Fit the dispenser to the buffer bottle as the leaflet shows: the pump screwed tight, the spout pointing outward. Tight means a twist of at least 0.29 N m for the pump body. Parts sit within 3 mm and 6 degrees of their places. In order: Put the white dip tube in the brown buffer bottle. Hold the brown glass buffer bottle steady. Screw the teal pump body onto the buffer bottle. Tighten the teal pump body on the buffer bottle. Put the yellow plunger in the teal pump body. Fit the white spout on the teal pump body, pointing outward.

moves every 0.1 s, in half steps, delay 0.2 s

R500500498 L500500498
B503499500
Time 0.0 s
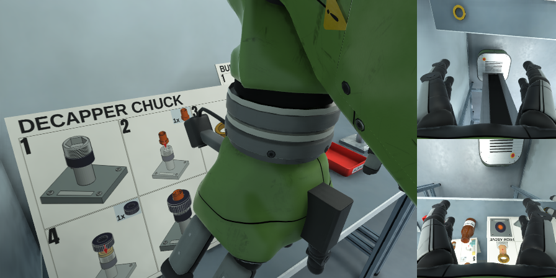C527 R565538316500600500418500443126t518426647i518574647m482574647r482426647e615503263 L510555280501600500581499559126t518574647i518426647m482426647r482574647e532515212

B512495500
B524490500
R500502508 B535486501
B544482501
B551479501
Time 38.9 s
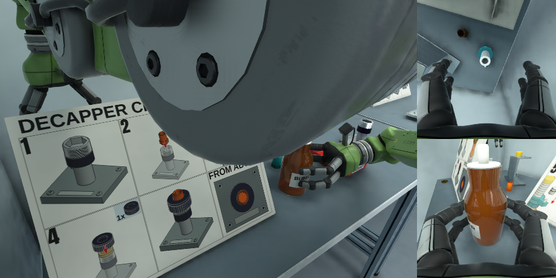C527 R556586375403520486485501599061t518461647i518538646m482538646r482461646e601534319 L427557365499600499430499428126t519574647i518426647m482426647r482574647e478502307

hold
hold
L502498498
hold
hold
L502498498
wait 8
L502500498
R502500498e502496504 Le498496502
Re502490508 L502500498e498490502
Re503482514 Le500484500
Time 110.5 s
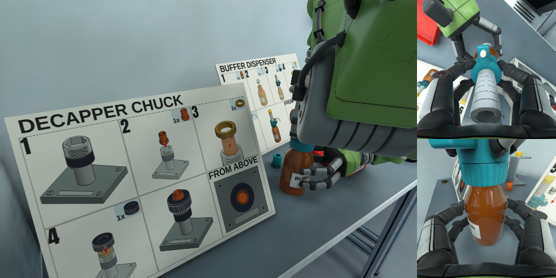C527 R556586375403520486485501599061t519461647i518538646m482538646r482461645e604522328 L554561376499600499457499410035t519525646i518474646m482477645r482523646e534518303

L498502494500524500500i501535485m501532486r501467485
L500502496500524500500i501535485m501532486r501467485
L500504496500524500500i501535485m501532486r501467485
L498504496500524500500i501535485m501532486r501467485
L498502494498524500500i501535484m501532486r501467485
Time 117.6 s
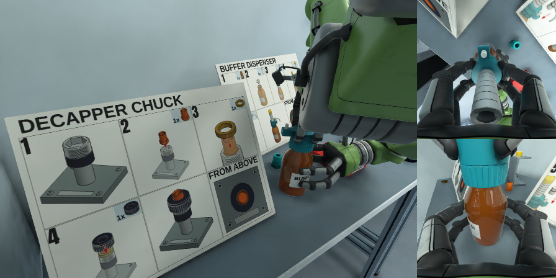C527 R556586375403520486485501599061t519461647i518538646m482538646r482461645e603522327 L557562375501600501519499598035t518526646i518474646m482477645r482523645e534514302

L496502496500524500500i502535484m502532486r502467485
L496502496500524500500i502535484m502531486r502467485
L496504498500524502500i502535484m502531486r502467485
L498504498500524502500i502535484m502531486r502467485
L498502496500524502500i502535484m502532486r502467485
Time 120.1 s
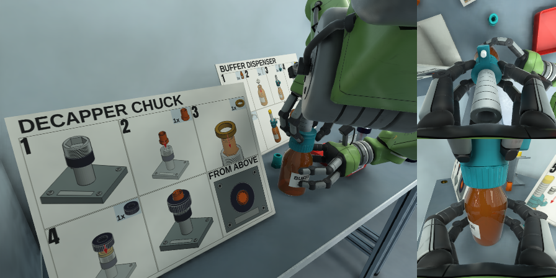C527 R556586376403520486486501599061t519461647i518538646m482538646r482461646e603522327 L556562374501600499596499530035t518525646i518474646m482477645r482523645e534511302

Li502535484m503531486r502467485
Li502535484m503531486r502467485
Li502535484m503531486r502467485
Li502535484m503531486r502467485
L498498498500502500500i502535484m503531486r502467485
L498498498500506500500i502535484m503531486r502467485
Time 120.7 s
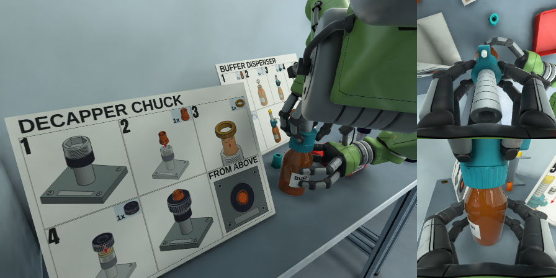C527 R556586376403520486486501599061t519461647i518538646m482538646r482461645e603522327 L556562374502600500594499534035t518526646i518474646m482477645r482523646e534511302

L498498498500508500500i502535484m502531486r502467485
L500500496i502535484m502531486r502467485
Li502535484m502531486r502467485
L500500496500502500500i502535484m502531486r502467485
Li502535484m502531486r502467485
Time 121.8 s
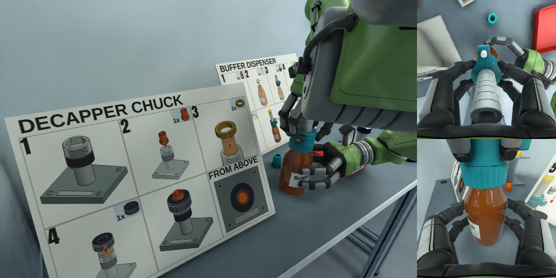C527 R556586376403520487487501599061t519461647i518538646m482538646r482461646e603522327 L556562374502600499596499528035t518526646i518474646m482477645r482523646e533511302

Li502535484m503531486r502467484
L498500496i502535484m503531486r502467484
Rt499525494i501462488m501462489r501538488 Li502535484m503531486r502467484
Li502535484m503531486r503467485
L500500498500504500500i503535484m503531486r503467485
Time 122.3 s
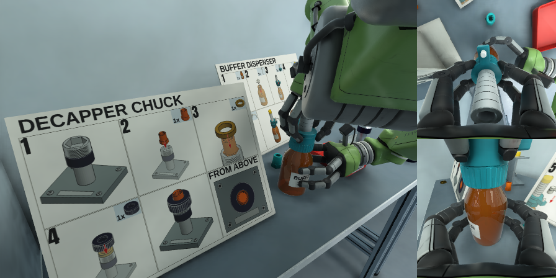C527 R556586376403520487487501599061t519461647i518538646m482538646r482461646e603522327 L556562374502600499597499525035t519526646i518474646m482477645r482523645e533511302

L498500498500508500500i503535484m503531486r503467485
L498498498500510500500i503535484m503531486r503467484
Li503535484m503531486r503467485
Li503535484m503531486r503467485
Li503535484m503531486r503467485
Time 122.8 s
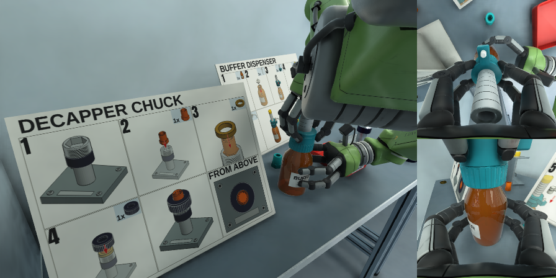C527 R556586376403520487487501599061t518461647i518538646m482538646r482461646e603522327 L556562374502600499598498522035t519526646i518474646m482477645r482523646e533511302

Li503535484m503531487r503467485
Lt499486495i502522492m502520493r502479492
Lt500498499i500504499m500504499r500496499
Lt500501500i500499500m500499500r500501500
Lt500501500i500499500m500498500
Lt499501500i500499500m500498500r500501500
Lt499502500i500498500m500498500r500501500
Lt499508500i500492500m500490500r500508500
Lt500514500i500489500m500484500r500515500
Lt500513500
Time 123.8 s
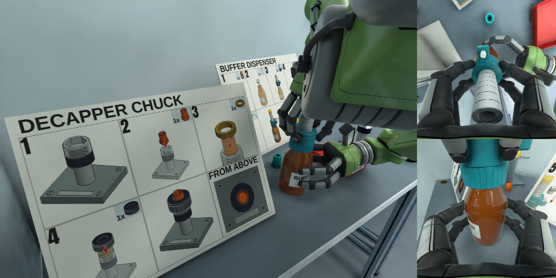C527 R556586376403520487487501599061t518461647i518538646m482538646r482461646e603522327 L556562374502600499598499521041t519529646i518472646m482474646r482527646e533510302

Lt500504500m500493500r500506500
Lt500499501m500499501
hold
Lm500501500
Li500499501
L500494496
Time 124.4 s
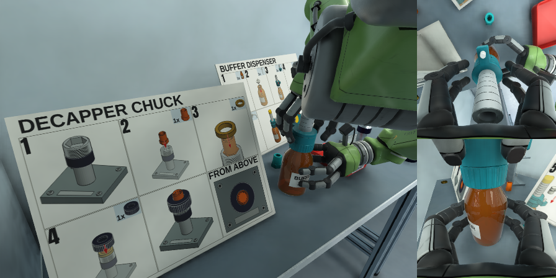C527 R556586376403520486486501599061t518461647i518538646m482538646r482461645e603522327 L556562374502600499598499521063t518540647i518461646m482460647r482540646e533510302

L500480496
L502460496502498500500
L502434498502490500500
L502414500500482500500
L500408502500480502500
L500424500500484502500e505448512
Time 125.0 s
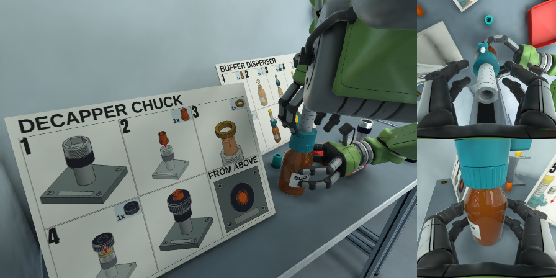C527 R556586376403520486486501599061t518461647i518538646m482538646r482461645e603522327 L556554374502600500597498523064t518540647i518460647m482461646r482540646e534508303

Re500500500 L500458498
L498486498500496500500
L498500496
L500496498500500500500
hold
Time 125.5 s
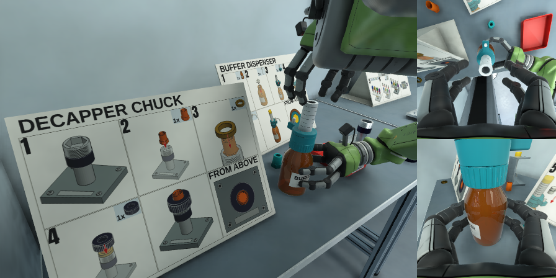C527 R556586376403520486486501599061t518461647i518538646m482538646r482461645e603522327 L556539375501600501594499534064t518540647i518460647m482461646r482540646e535500305

hold
Re498512492 L490466501500484500500
L480434507500468500500e495448512
Re498506496 L465424514500464500500
L451434522500464500500e483432517
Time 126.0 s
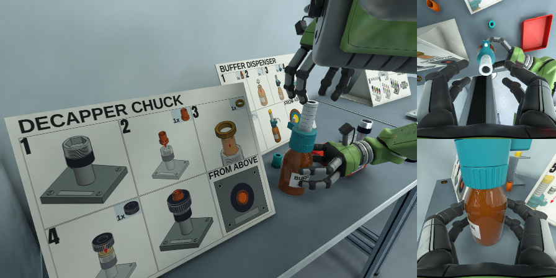C527 R556586376403520486486501599061t518461647i518538646m482538646r482461645e603522327 L556537375501600500592499538064t518540647i518460647m482461646r482540646e535498306

Re498508496 L437446525500464500500e477436519
L426448528500464500500e473434519
Re498508494 L416462530500466500500e469446522
L410466533500468500500
L406482529500468502500
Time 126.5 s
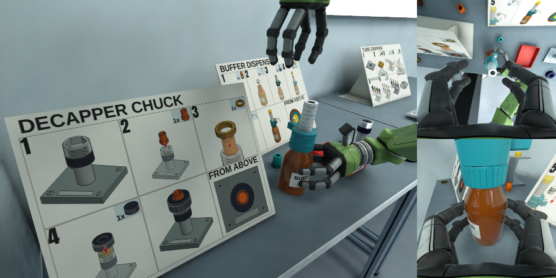C527 R556585376403520486486501599061t518461647i518538646m482538646r482461645e603522327 L540519382501600500573499569064t518540647i518460647m482461646r482540646e527478311

L405488525502468502500
L401498521502468500500
L401504517502470500500
L401512513500472502500
L407518511500472502500
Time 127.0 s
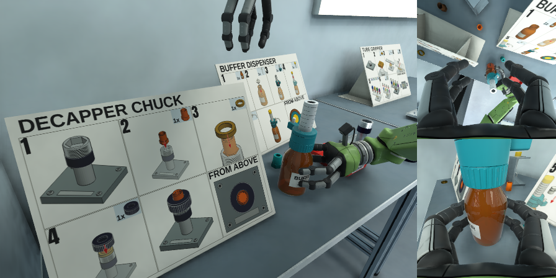C527 R556586376403520486486501599061t518461647i518538646m482538646r482461645e603523326 L518516390501600501552499585064t518540647i518460647m482461646r482540646e519475316

L413524508502472500500
L416528504502472500500
L420532498502474502500
L424534496502474502500
L432540495502476502500
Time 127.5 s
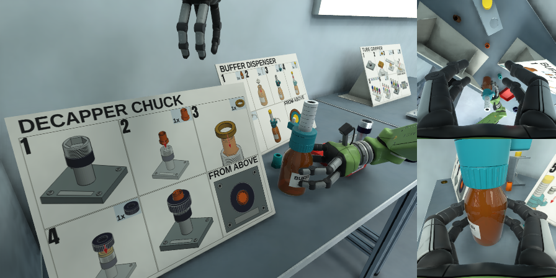C527 R556586376403520486486501599061t518461647i518538646m482538646r482461645e603523326 L494522393501600500529499596064t518540647i518460647m482461646r482540646e508478320

L442544495502476500500
L448550495500476500500
L454552494502478500500e478532503
Re500500502 L462556492502478502500
L471556488502480502500
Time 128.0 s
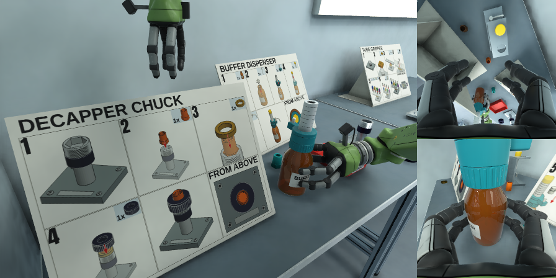C527 R556586376403520486486501599061t518461647i518538646m482538646r482461645e603523326 L477533393500600500506500600064t518540647i518460647m482461646r482540646e500483321

L478552491502480500500e490534495
Re500500502 L484552491500482500500
L492530494500488500500e496522500
Re502494506
hold
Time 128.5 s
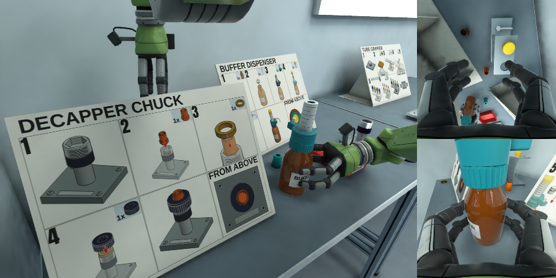C527 R556586376403520486486501599061t518461647i518538646m482538646r482461645e603524325 L469548391500600500488500599064t518540647i518460647m482461646r482540646e497491320

L500496498
hold
R502498494 B502500500
R505498490 B504500500
R509498486 B507500500
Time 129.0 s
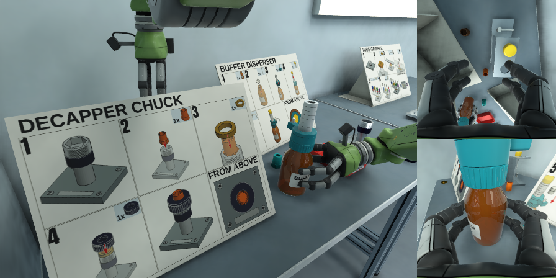C527 R556586376403520486486501599061t518461647i518538646m482538646r482461645e603523326 L469549391500600501486499599064t518540647i518460647m482461646r482540646e497492320

R511498483 B510500500
R513500477 B512500501
R515500475 B514500501
R517498473 B515500500
R517498473 B515500500
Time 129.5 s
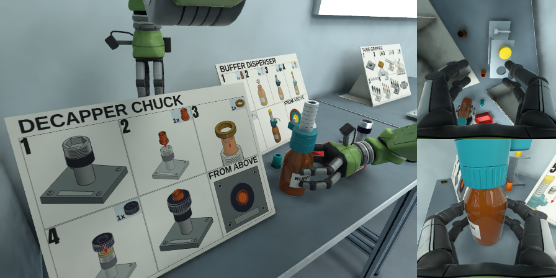C527 R556586375403520486486501599061t518461647i518538646m482538646r482461645e600523327 L467549395500600501486499599064t518540647i518460647m482461646r482540646e494492323

R515498473 B515500500
R515498475 B514500501
R513500479 B512500501
R511498481 B510500500
R509498482 B508500500
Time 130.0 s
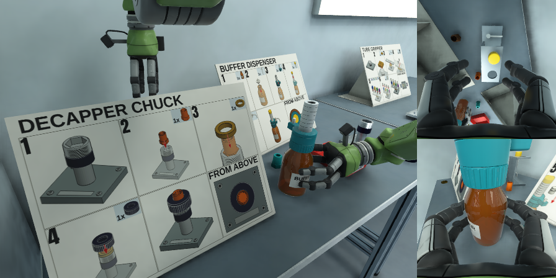C527 R556586375403520486486501599061t518461647i518538646m482538646r482461645e594522330 L461549401500600501485499599064t518540647i518460647m482461646r482540646e489492330

hold
R504498496
R502498496
hold
hold
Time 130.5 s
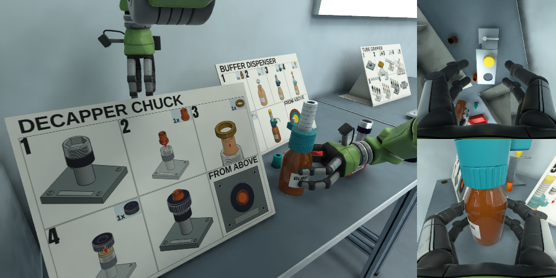C527 R556586375403520486486501599061t518461647i518538646m482538646r482461645e593522330 L460549403500600501485499599064t518540647i518460647m482461646r482540646e488492332

hold
Re496510494 L498518502t500499500i500501500m500501501r500499501e498512506
L500534506t500493500i500507500m500507501r500493501
L502544508t500488500i500512500m500511500r500488500
L503540510t500493499i500510499m500509499r500491499
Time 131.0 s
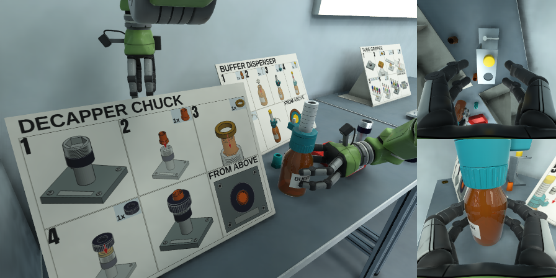C527 R556586375403520486486501599061t518461647i518538646m482538646r482461645e592523329 L460552404500600500485500599063t518539647i518461647m482461647r482539647e488494333

L504544502t500499500i500501500m500502500r500499500
L502542496t500497500i500503500m500503500r500497500
L500532496t500490498i500513497m500512497r500488497
L500520496t500498500i500502500m500502500r500498500
L500508496t500501500i500499500r500501500
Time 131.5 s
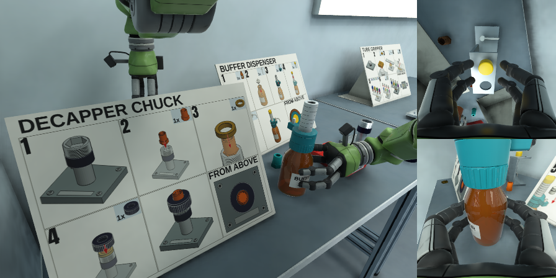C527 R556586375403520486486501599061t518461647i518538646m482538646r482461645e592523329 L460562405500600500485500599045t518531647i518469647m482470647r482531647e488495334

Rt501526493i499462488m499462488r499538488 L500502496t500503501i500495501r500504501
Ri499462488m499462488r499538488
Rt501525494i499462488m499462489r499538489 L500498498r500501501
Ri499462488m499462489r499538489 Lt500497500i500502500m500503500r500498501
Ri499462488m499462489r499538489 L498498496t500495500i500504500m500505500r500496500
Ri499462488m499462488r499538488 L496500496t500495500i500504500m500505500r500495500
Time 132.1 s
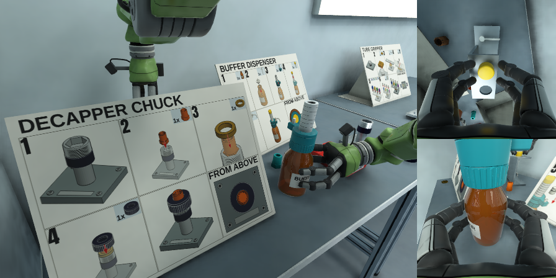C527 R556586375403520486486501599061t519461647i518538646m482538646r482461646e592523329 L460565405500600501485499599039t518528647i518472646m482472647r482528646e488496334

Ri499462488m499462488r499538488 Lt500495500i500504500m500505500r500495500
Ri499462488m499462489r499538489 Lt500495500i500504500m500505500r500495500
Ri499462488m499462489r499538489 L500498496t500495500i500504500m500505500r500495500
Ri499462488m499462489r499538489 Lt500495500i500504500m500505500r500495500
Ri499462488m499462488r499538488 Lt500495500i500504500m500505500r500495500
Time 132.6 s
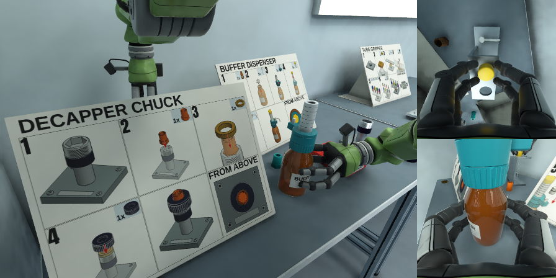C527 R556586375403520486486501599061t519461647i518538646m482538646r482461646e592523329 L460565405500600501485499599025t518519647i518478646m482480647r482521647e487496334

Ri499462488m499462488r499538488 Lt500495500i500504500m500505500r500495500
Ri499462488m499462489r499538489 Lt500495500i500504500m500505500r500495500
Lt500495500i500504500m500505500r500495500
Lt500500499i500504501m500501500r500495500
Lt500501500i500504501r500499500
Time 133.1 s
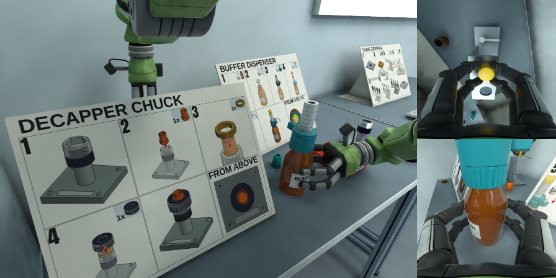C527 R556586375403520486486501599061t519461647i518538646m482538646r482461646e592523329 L460565405500600501485499599010t519511647i518485646m482486647r482513647e487496334

Li500505500
Lt500498499i500504498m500505498r500495498
Lt500493497i500509496m500512496r500488495
Lt500489496i500513494m500516494r500483493
Lt500491496i500513494
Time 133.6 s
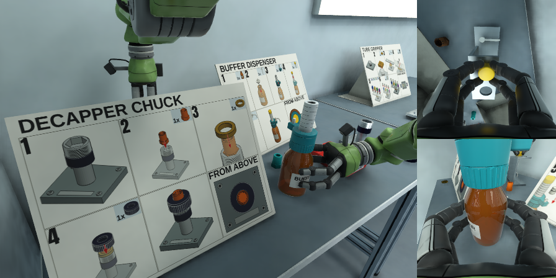C527 R556586375403520486486501599061t519461647i518538646m482538646r482461646e592523329 L460565405500600501485499599007t519512646i518488647m482487647r482512647e487496334

Li500513494m500514494
Lt499492497
hold
Lt499493497
hold
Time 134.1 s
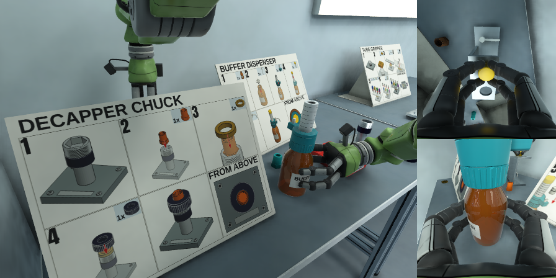C527 R556586375403520486486501599061t519461647i518538646m482538646r482461646e592523329 L460565405500600501485499599003t519509646i518490646m482490646r482510646e487496334

hold
Re498508496 L500486496e500508500
L500472496
L502458494
L502448494r500486494
L502446496t499492496i500514494m500515493r500485493
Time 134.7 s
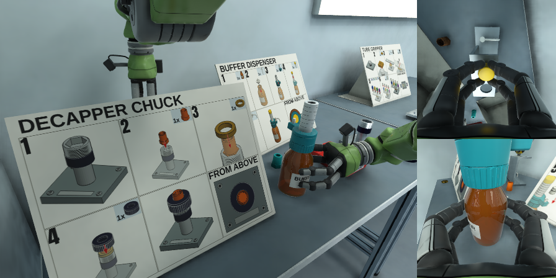C527 R556586375403520486486501599061t519461647i518538646m482538646r482461646e592524329 L460562405500600501485499599003t519509646i518490646m482490646r482510646e488498333

L500446500t499491496i500516493m500517492r500483492
L500444500t499489495i500518492m500518491r500481491
L500440498500502500500m500519491r500480491
L510430497500516500500
L522420497500530500500i500518491
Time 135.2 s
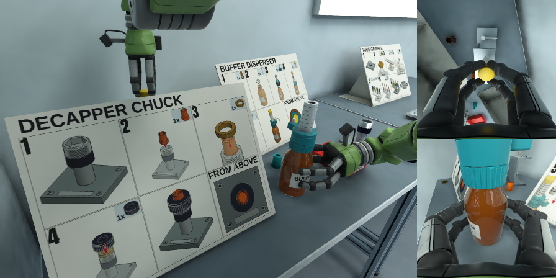C527 R556586375403520486486501599061t519461647i518538646m482538646r482461646e592524329 L460546405500600501486499599002t519508645i518490646m482490646r482509646e487493333

L542420496500536500500
L560428495500536500500
L576438498498536500500
L584444498498534500500
L591454491498534500500e543456488
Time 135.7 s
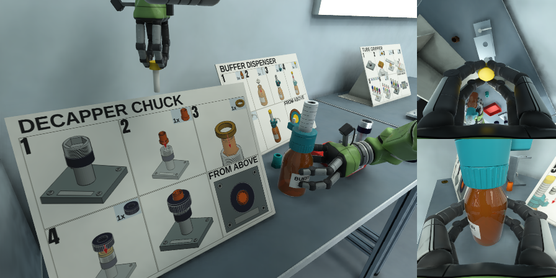C527 R556586375403520486486501599061t519461647i518538646m482538646r482461646e592524329 L470529405500600502512498599002t519508645i518490646m482491646r482509646e491487333

Re500500500 L597460483498534498500e545452478
L601466481498532498500
R500500496 L603476479498532500500
L601482481500530500500
L599490477498530498500
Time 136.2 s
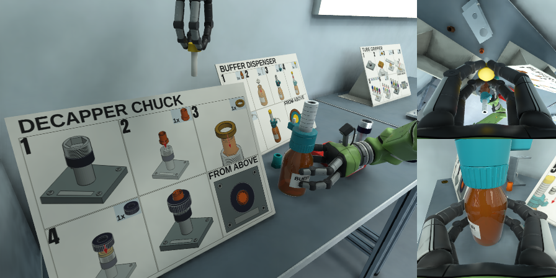C527 R556586375403520486486501599061t519461647i518538646m482538646r482461646e592524329 L494518402500600502541498591002t519508645i518490646m482491646r482509646e503478329

L594494473498530498500
L592494469500528500500
L588498464500526500500
L582498462498526498500
L576500464498526498500
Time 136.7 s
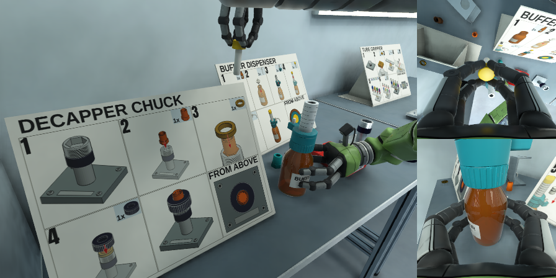C527 R556586375403520486486501599061t519461647i518538646m482538646r482461646e592524329 L522516395500600502566499575001t519508645i518490646m482491646r482509646e516477322

L572500466500526500500
L566502467500524500500
L562506467498524498500
L556506465498522498500
L550502465500522500500
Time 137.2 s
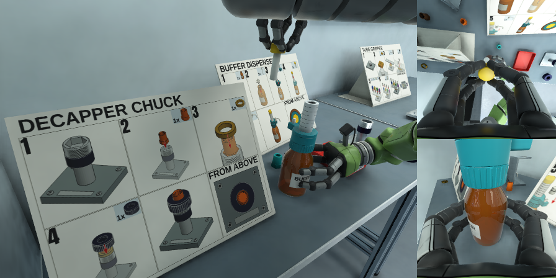C527 R556586375403520486486501599061t519461647i518538646m482538646r482461646e592524329 L539516388501600501580499560001t519508645i518490646m482491646r482509646e522477317

L544502464500520500500
L538504466500520498500
L532506466500520498500
L528506467500518500500e507518484
L524506467500518500500
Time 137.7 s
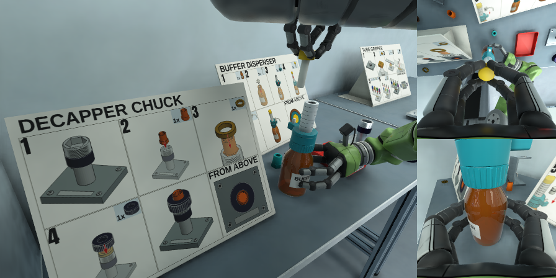C527 R556586375403520486486501599061t519461647i518538646m482538646r482461646e592524329 L551518379501600501590498544001t519508645i518490646m482491646r482509646e526479311

L520504471500516500500
L509500482498510500500
L502502492498504500500
hold
hold
